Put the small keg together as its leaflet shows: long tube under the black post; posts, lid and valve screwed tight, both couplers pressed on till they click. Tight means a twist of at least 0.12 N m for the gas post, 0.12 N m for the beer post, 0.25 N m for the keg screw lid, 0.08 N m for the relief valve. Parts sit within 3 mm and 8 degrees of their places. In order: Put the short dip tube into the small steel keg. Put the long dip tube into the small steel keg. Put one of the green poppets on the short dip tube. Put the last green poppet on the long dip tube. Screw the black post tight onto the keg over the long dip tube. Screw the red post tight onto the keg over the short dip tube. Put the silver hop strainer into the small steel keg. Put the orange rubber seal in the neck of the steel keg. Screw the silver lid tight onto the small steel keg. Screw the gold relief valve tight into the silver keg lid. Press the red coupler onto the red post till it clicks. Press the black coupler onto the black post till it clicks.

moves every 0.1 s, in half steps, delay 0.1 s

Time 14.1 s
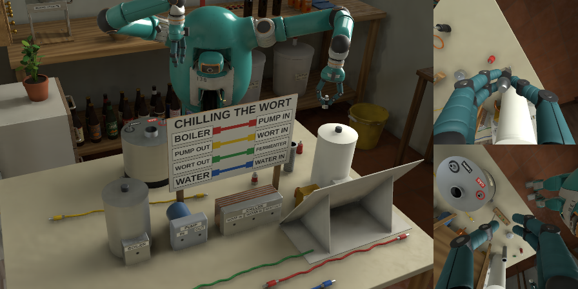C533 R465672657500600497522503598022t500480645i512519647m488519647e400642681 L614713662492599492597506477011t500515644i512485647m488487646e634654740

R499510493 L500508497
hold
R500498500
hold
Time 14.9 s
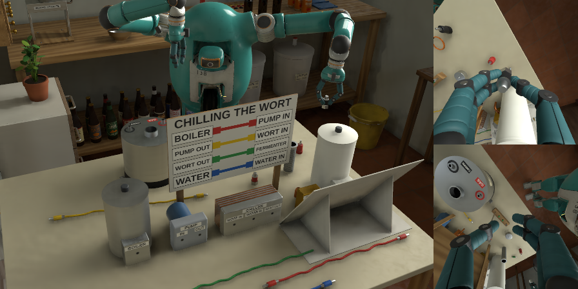C533 R466673656500600500522500598022t500480645i512519647m488519647e401642682 L614714662492600495597507478011t500515644i512485647m488487646e634657738

B505486510
B507482513
B508479516
Lt500490497i500513495m500509497 B509475518
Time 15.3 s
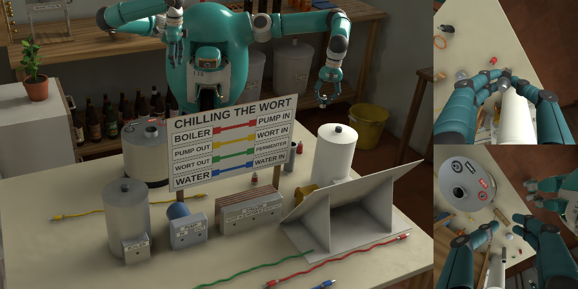C533 R463673653500600500519500598022t500480645i512519647m488519647e398642678 L612714663492600494598507480011t500515644i512485647m488487646e630656740

B510472520
B511470523
B512467525
B513465526
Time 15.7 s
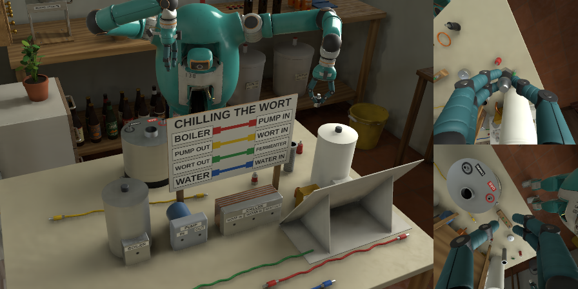C533 R458673647500600500513500599022t500480645i512519647m488519647e391642667 L606714666492600494599507486012t500515645i512485647m488488646e619656743

B514464527
B515463528
B515462529
B514461529
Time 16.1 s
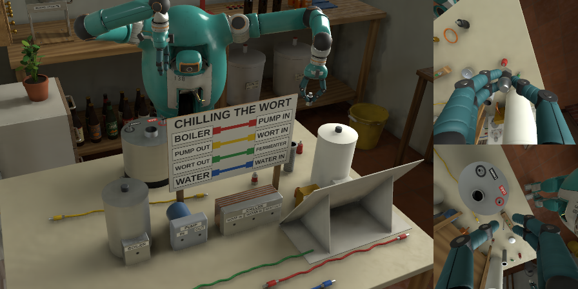C533 R452673637500600500505500600022t500480645i512519647m488519647e384642652 L598714668493600493600507494012t500515645i512485647m488488646e605656746

B514462528
B514463527
B513465526
B512467525
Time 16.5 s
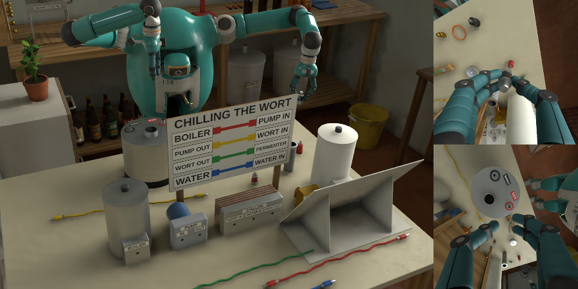C533 R446673627500600500496500600022t500480645i512519647m488519647e377642636 L589714670494600493600507503012t500515645i512485647m488488646e589656749

B512469524
B511471522
B510474519
Lt500488495i500512495m500507497 B508478516
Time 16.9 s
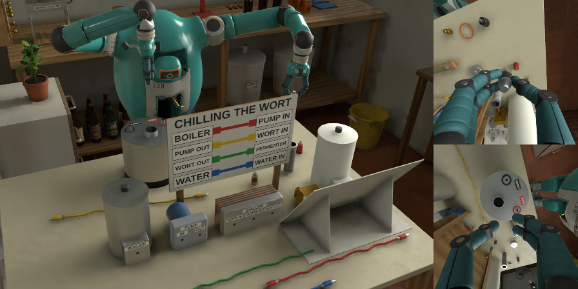C533 R442673618500600500489500599022t500480645i512519647m488519647e373642622 L581714671494600492599507510012t500516645i512485647m488488646e576656750

B506482514
B505486511
B504489508
B502493505
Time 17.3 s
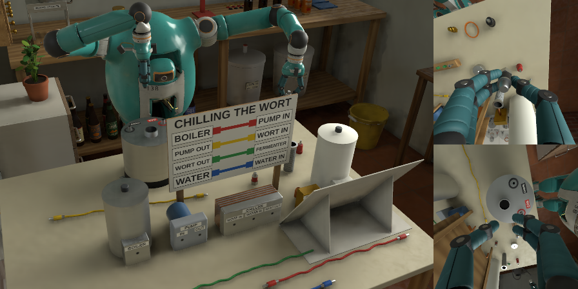C533 R440673612500600500485500599022t500480645i512519647m488519647e371642613 L577714671494600492599507514011t500515645i512485647m488488646e568656750

hold
hold
hold
hold
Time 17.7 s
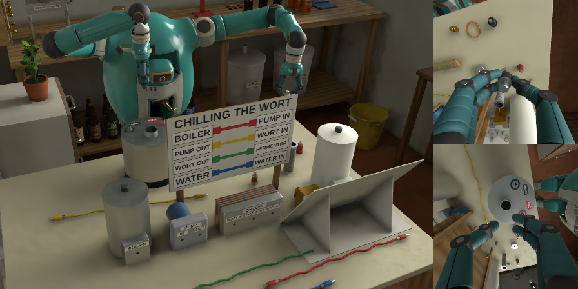C533 R440673611500600500484500599022t500480645i512519647m488519647e370642611 L576714671495600492599507515011t500515645i512485647m488488646e567656750

hold
hold
hold
hold
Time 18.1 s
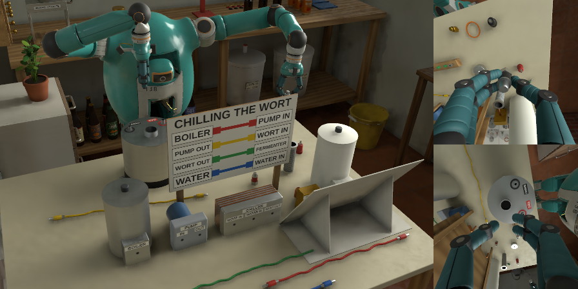C533 R440673611500600500484500599022t500480645i512519647m488519647e370642611 L576714671494600492599507515011t500515645i512485647m488488646e567656750

R529520514e520490501
R559542525501500501500e541480503
R577556532e558484501
R581558534e567500498
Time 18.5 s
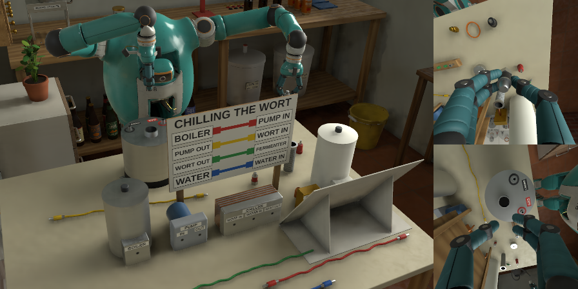C533 R446677614499600500484500599022t500480645i512519647m488519647e375640612 L576714671495600492599507515011t500515645i512485647m488488646e567656750

R580558532
R580554530503500500500
R582560533
R584564534
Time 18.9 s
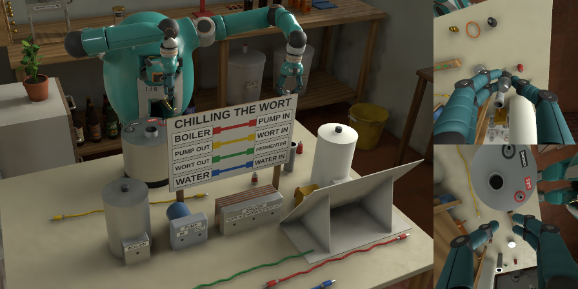C533 R463689621498600501484498599022t500480645i512519647m488519647e391642612 L576714671495600492599507515011t500515645i512485647m488488646e567656750

R582564535500500500500
R579562535
R581556537500500500500
R584554537503500500500
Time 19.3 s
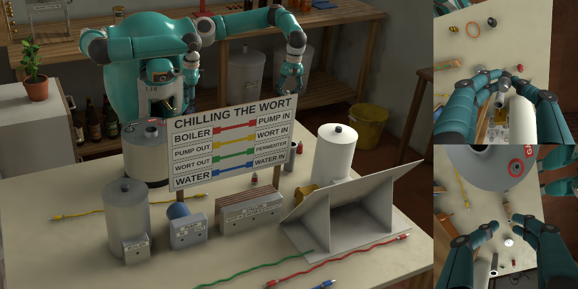C533 R481703629497600502484498599022t500480645i512519647m488519647e409648614 L576714671495600492599507515011t500515645i512485647m488488646e567656750

R582558533
R575564528
R571570527500500500500
R570578528
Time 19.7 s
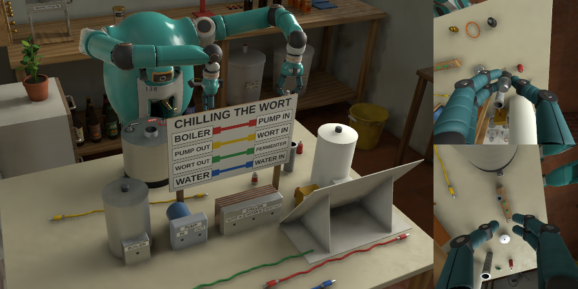C533 R498716636496600504484496599022t500480645i512519647m488519647e426656622 L576714671495600492599507515011t500515645i512485647m488488646e567656750

R563584529500500500500
R554588526
R545594519501500499500
R535598511
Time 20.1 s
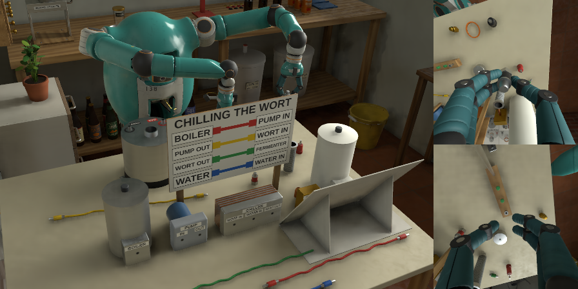C533 R511733642495600504484495599022t500480645i512519647m488519647e440667633 L576714671495600492599507515011t500515645i512485647m488488646e567656750

R520586506500500500500
R507566502500500500500
R501538499
R499516499
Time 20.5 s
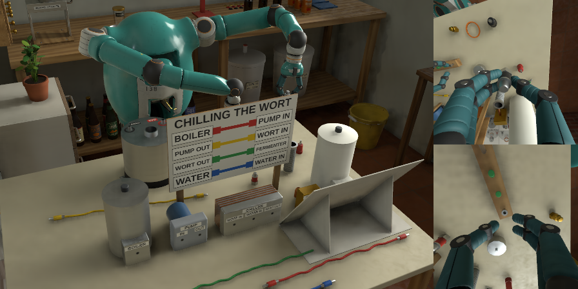C533 R516752644495600505484494599022t500480645i512519647m488519647e446678641 L576714671494600492599507515011t500515645i512485647m488488646e567656750

hold
hold
R496514501
R492528500
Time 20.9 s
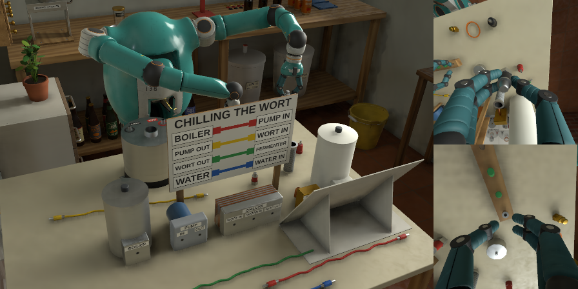C533 R516754644495600505484494599022t500480645i512519647m488519647e446679641 L576714671494600492599507515011t500515645i512485647m488488646e567656750

R493530498
R497522497
R500514500
R500508500
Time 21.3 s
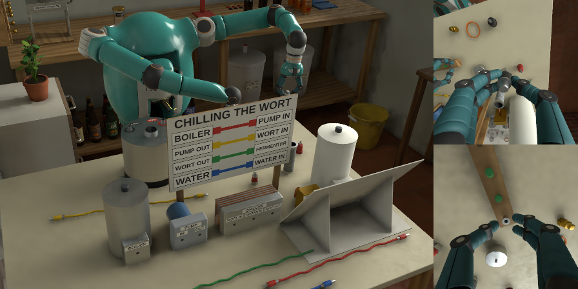C533 R515759644495600505484494599022t500480645i512519647m488519647e445683641 L576714671494600492599507515011t500515645i512485647m488488646e567656750

R500504500
hold
hold
Rt500504500i500496500m500495500
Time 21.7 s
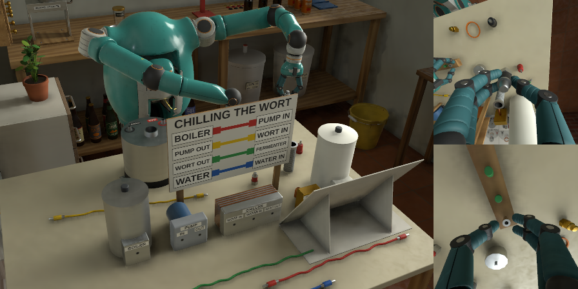C533 R515760644495600505484494599022t500480645i512519647m488519647e445683641 L576714671494600492599507515011t500515645i512485647m488488646e567656750

Rt500505500i500495500m500494500
Ri500495500
Rt500505500i500495500m500494500
Rt500505500i500495500m500494500
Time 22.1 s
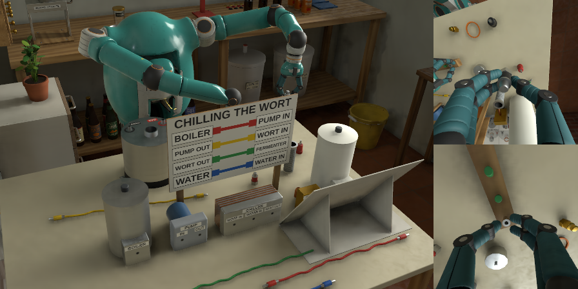C533 R515760644495600505484494599013t500484645i512514647m488514647e445683641 L576714671494600492599507515011t500515645i512485647m488488646e567656750

Rt500505500i500495500m500494500
Rt500501500i500497500m500494500
Rt500501499i500498499m500498499
Rt500504498i500495498m500497498
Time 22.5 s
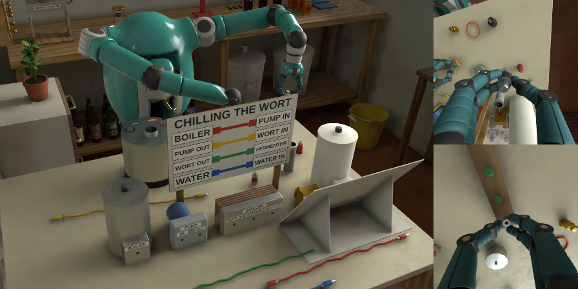C533 R515760644495600505484494599006t500487646i512512648m488507647e445683641 L576714671494600492599507515011t500515645i512485647m488488646e567656750

Rt500505498
hold
hold
R501468499500498500500
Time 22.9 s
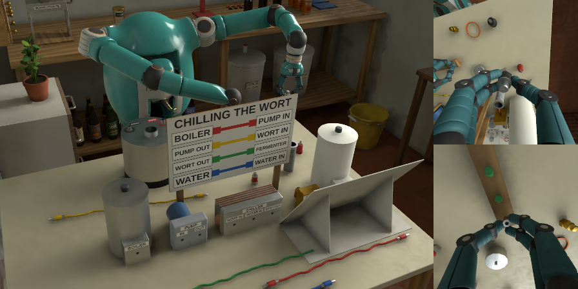C533 R515760644495600505484494599003t500488645i512512647m488505645e445683641 L576714671494600492599507515011t500515645i512485647m488488646e567656750

R501436499500496500500
R496408496500496500500
R485398495500494500500
R469396493500490500500
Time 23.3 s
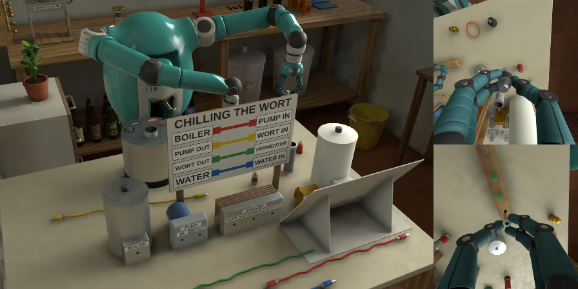C533 R514745643495600505482494598003t500488645i512512647m488505645e444676638 L576714671494600492599507515011t500515645i512485647m488488646e567656750

R456402494501488501500
R445406494501488501500
R438408492501488501500
R432412492501488501500
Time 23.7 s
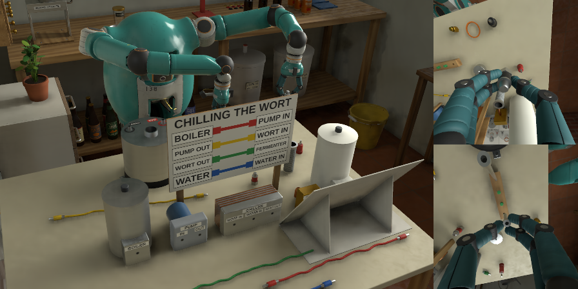C533 R504724642495600504473495596003t500488645i512512647m488505645e435662628 L576714671494600492599507515011t500515645i512485647m488488646e567656750

R428420490501486501500
R416434486501486501500
R402452482501486501500
R392474481501488501500
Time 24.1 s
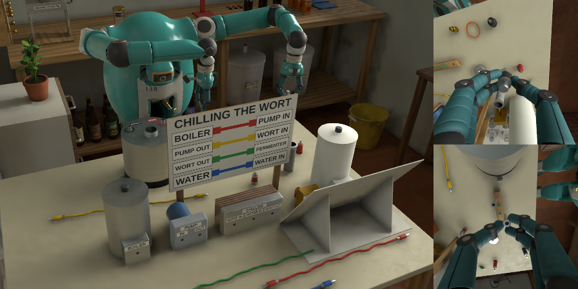C533 R487708639495600504464495593003t500488645i512512647m488505645e421652619 L576714671494600492599507515011t500515645i512485647m488488646e567656750

R387490482501488501500
R390494479500488503500
R398496475500488503500
R419506480501490501500
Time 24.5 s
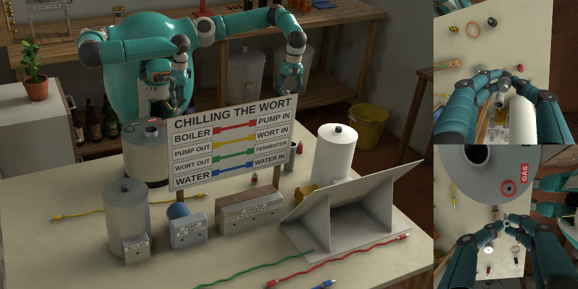C533 R464705634494600503456495589003t500488645i512512647m488505645e399649611 L576714671494600492599507515011t500515645i512485647m488488646e567656750

R442516488501492501500
R470514495t500503499
R493508498t500502499m500501500
hold
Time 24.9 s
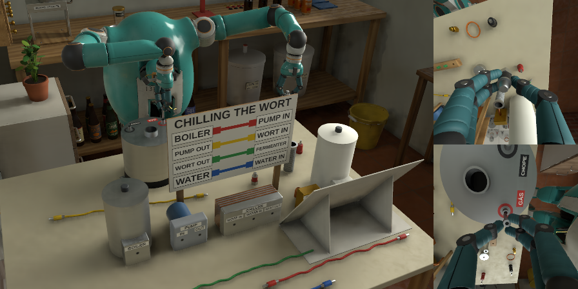C533 R453708632494600503451494587003t500488645i512512647m488505645e386650609 L576714671494600492599507515011t500515645i512485647m488488646e567656750

hold
hold
R500502500
R499504501501500501500
R499506501503500506500
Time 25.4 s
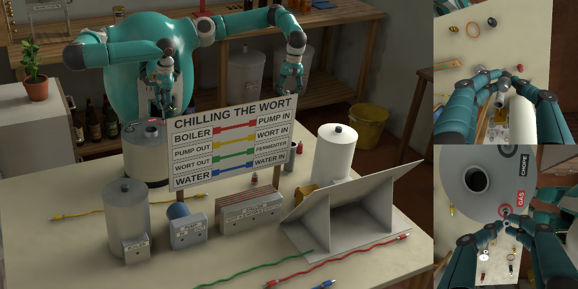C533 R454708632493600503452494587004t500488645i512512647m488506645e386651608 L576714671494600492599507515011t500515645i512485647m488488646e567656750

R499506501
R500506500
hold
R497504500
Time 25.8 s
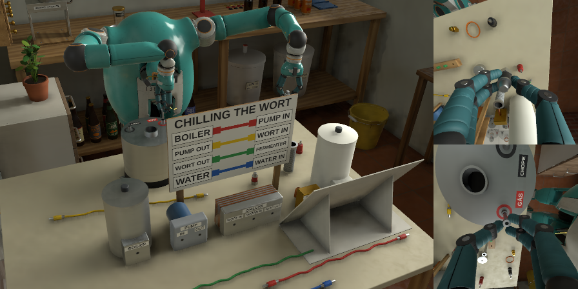C533 R453709632491599504452492587004t500488645i512512647m488506645e387651608 L576714671494600492599507515011t500515645i512485647m488488646e567656750

R499504501
R500504500
R500504500
R500506500
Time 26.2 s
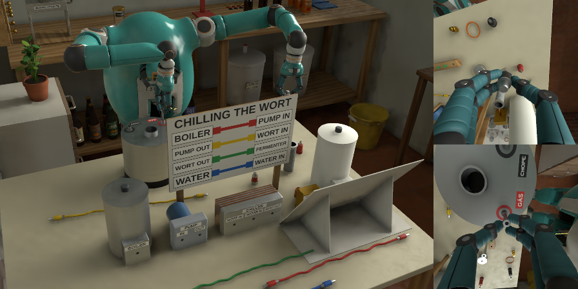C533 R453710632491600504452492587004t500488645i512512647m488506645e387652608 L576714671494600492599507515011t500515645i512485647m488488646e567656750

R500508500
R501508501
hold
hold
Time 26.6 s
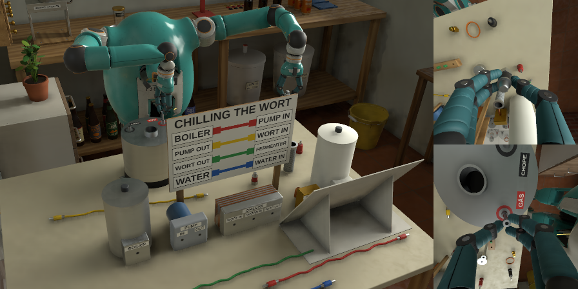C533 R453712632491600504452492587004t500488645i512512647m488506645e387653608 L576714671494600492599507515011t500515645i512485647m488488646e567656750

hold
R500514500
R500530500
R501538499
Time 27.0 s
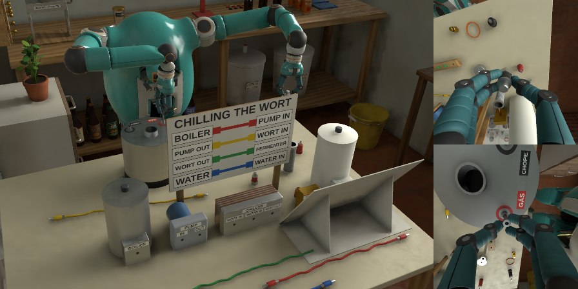C533 R453714632491600504452492587004t500488645i512512647m488506645e387653608 L576714671494600492599507515011t500515645i512485647m488488646e567656750

R501534499
R500524500
R499512501i500496498
R500504500t500501500i500499500
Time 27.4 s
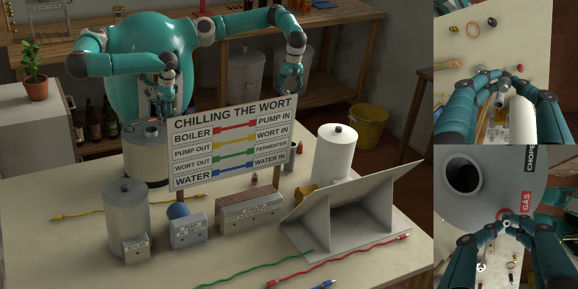C533 R453720632491599504452492587004t500488645i512512647m488506645e388657607 L576714671494600492599507515011t500515645i512485647m488488646e567656750

Rt500499500i500501500m500501500
Rt500498500i500503500m500503500
Rt500496500i500504500m500504500
Rt500495500i500504500m500505500 Lm500506498
Rt500494500i500506500m500509501
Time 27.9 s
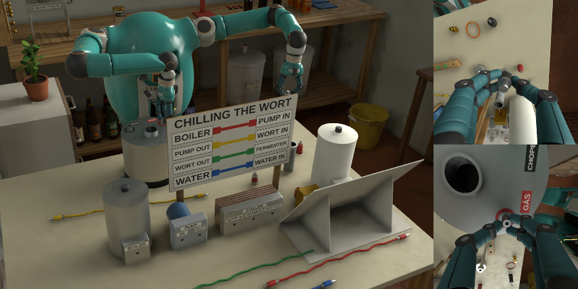C533 R453720632491599504452492587008t500486645i512514647m488508645e388658607 L576714671494600492599507515011t500515645i512485647m488488646e567656750

Ri500504500m500509501
hold
hold
hold
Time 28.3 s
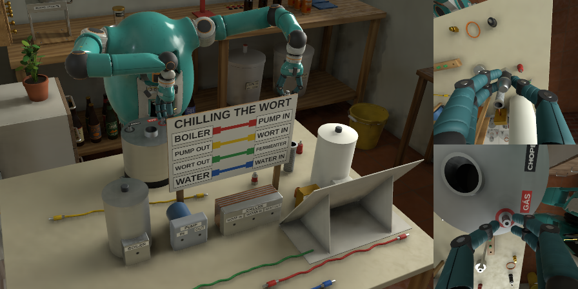C533 R453720632491600504452492587021t500481645i512519647m488517646e388658607 L576714671494600492599507515011t500515645i512485647m488488646e567656750

hold
R500472500
R504448499501500499500t500499500m500502500
R533450500500500497500
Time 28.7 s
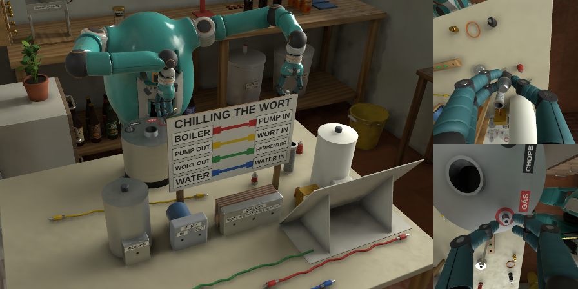C533 R454716632491600504452492587022t500480645i512519647m488519646e388656607 L576714671494600492599507515011t500515645i512485647m488488646e567656750

R565470499500500497500
R586490499499500496500
R595502496500500494500
R596504498500500494500
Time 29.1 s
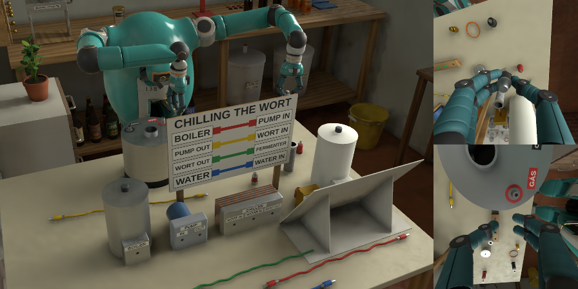C533 R468711632494600504452493587023t500479645i512519647m488520646e397653610 L576714671494600492599507515011t500515645i512485647m488488646e567656750

R591506500500500494500
R568518502499500496500
R542530501
R518526499
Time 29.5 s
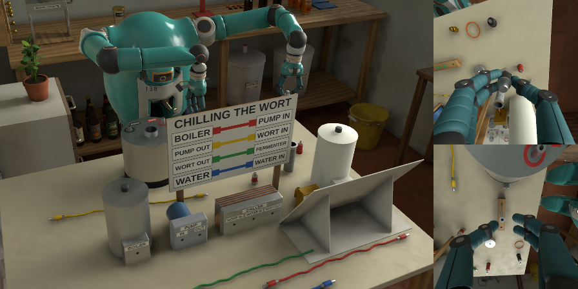C533 R485714632496600505451494587023t500479645i512519647m488520646e413656614 L576714671495600492599507515011t500515645i512485647m488488646e567656750

R506512497
hold
R500500500499500499500
hold
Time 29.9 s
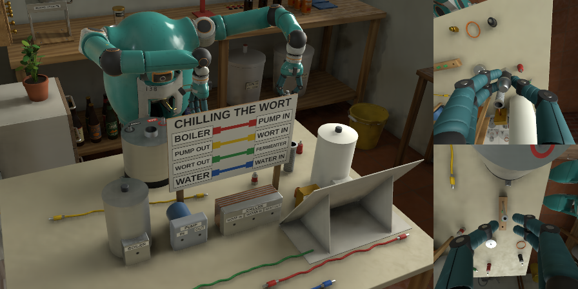C533 R486716632497600504451495587023t500479645i512519647m488520646e415657615 L576714671494600492599507515011t500515645i512485647m488488646e567656750

hold
R497514497
R496526496
R497530494
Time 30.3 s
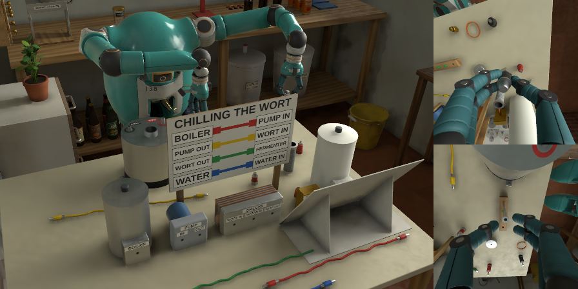C533 R486718632497600504451495587023t500479645i512519647m488520646e415658615 L576714671494600492599507515011t500515645i512485647m488488646e567656750

R502524496
R501514499
R501506499
hold
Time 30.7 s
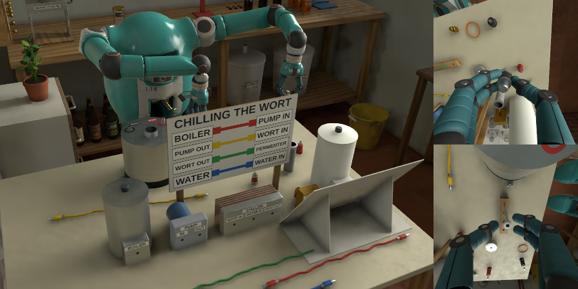C533 R486722631497600504451495587023t500479645i512519647m488520646e415661614 L576714671494600492599507515011t500515645i512485647m488488646e567656750

R500502500
Rt500504500i500495499m500496500
Ri500494499
Rt500504500m500496500
Rt500504500i500495500m500496500
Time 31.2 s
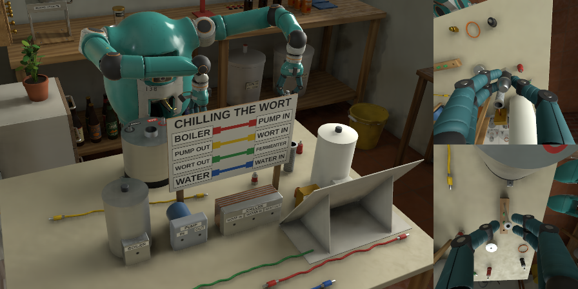C533 R486723631497600504451495587018t500482645i512516647m488518646e415661614 L576714671494600492599507515011t500515645i512485647m488488646e567656750

Rt500504500i500496500m500496500
Rt500504500i500496500m500496500
Rt500504500i500495500m500496500
Rt500504500m500496500
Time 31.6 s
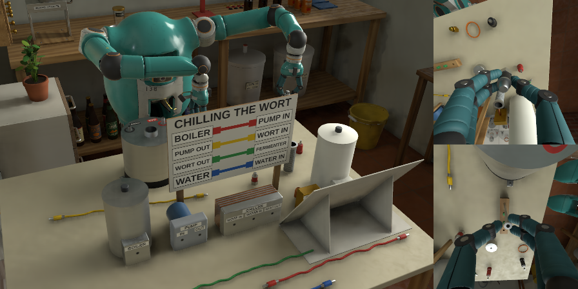C533 R486723631497600504451495587009t500486645i512511646m488514646e415661614 L576714671494600492599507515011t500515645i512485647m488488646e567656750

Rt500504500i500496500m500495500
Rt500499500i500495500m500500501
Rt500503499i500497499m500498499
Rt500507496i500495497m500495497
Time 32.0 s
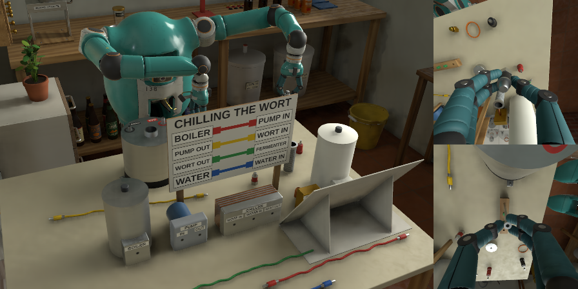C533 R486723631497600504451495587004t500488646i512508647m488511647e415661614 L576714671494600492599507515011t500515645i512485647m488488646e567656750

Rt500510496m500493497
Rt500507497m500495498
Rt500506498i500496499
Rt500506498m500495498
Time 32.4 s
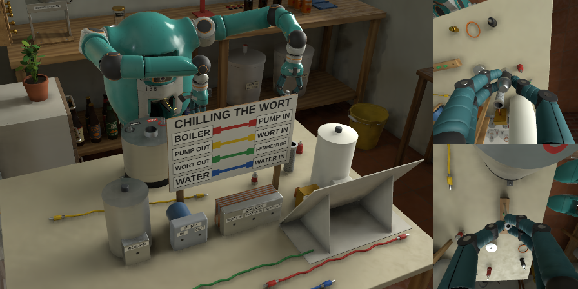C533 R486723631497600504451495587001t500491644i512506646m488510646e415661614 L576714671494600492599507515011t500515645i512485647m488488646e567656750

hold
R500496500i500496498
R500472500
R497442500
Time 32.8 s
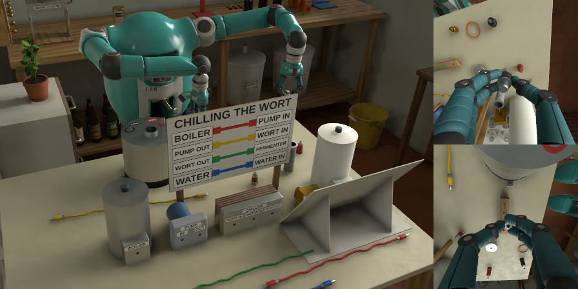C533 R486723631497600504451495587000t500491645i512506646m488510646e415661614 L576714671494600492599507515011t500515645i512485647m488488646e567656750

R487418501
R476408501
R468404497503500500500
R462406494
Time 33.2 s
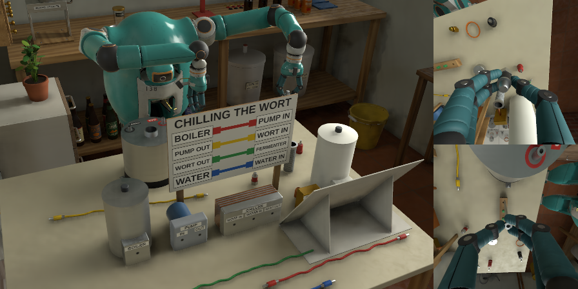C533 R484707631497600504451495587000t500491645i512506646m488510646e412652615 L576714671494600492599507515011t500515645i512485647m488488646e567656750

R462406494
R465404495t500507497i500496499m500493498
R461406490501500501500t500508497e467440512
R451414486e457438513
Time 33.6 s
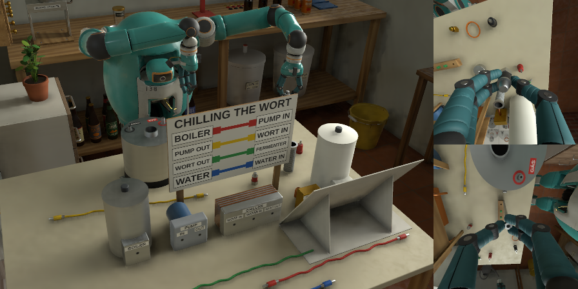C533 R476686630498600505451494587000t500491645i512506646m488510646e405642615 L576714671494600492599507515011t500515645i512485647m488488646e567656750

R434430482501500501500i500495498m500492497e440450506
R420448482e423456506
R407466480501500501500e411470504
R402474482501500501500t500508496i500494497
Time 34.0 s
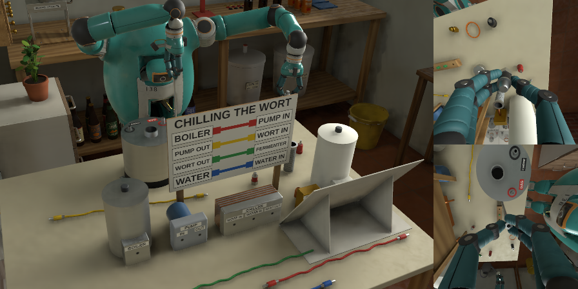C533 R462671626497600506451493587000t500492645i512506646m488510647e392631616 L576715671494600492599507515011t500515645i512485647m488488646e567656750

R399488482m500491496
R400500481t500509496
R400504481501500501500m500490496
R404506483
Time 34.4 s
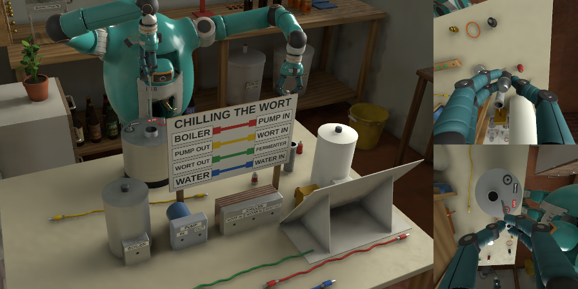C533 R441668622497600506451493587000t500492645i512505645m488510646e371630616 L576714671494600492599507515011t500515645i512485647m488488646e567656750

R421508486i500495498
R444506490501500501500
R469502493
R487502495
